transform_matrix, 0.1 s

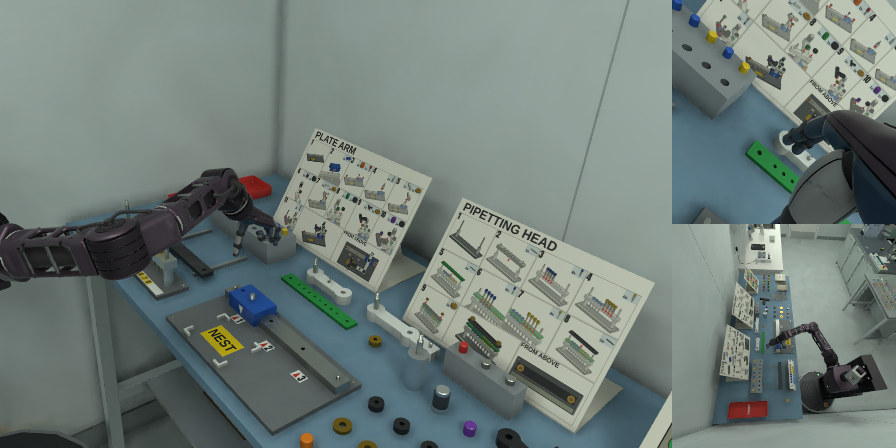R 541 -355 127, 0 0 -100, 100 -6 0, 81, tips 12 -10 103, 20 89 104, 6 90 106, -8 34 56, -18 33 50. Base. Camera -198 -1293 800, 65 61 -45, 71 -70 7
matrix: 0.062 0.998 -0.004 0.541 0.998 -0.062 0.004 -0.355 0.004 -0.004 -1.000 0.127; gripper: 0.081; thumb: 0.012 -0.010 0.103; index: 0.020 0.089 0.104; middle: 0.006 0.090 0.106; ring: -0.008 0.034 0.056; little: -0.018 0.033 0.050
base: 0.000 0.000 0.000

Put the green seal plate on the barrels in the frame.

matrix: 0.070 0.998 0.002 0.570 0.998 -0.070 0.000 -0.404 0.000 0.002 -1.000 0.110; thumb: 0.012 -0.009 0.104; little: -0.017 0.033 0.050
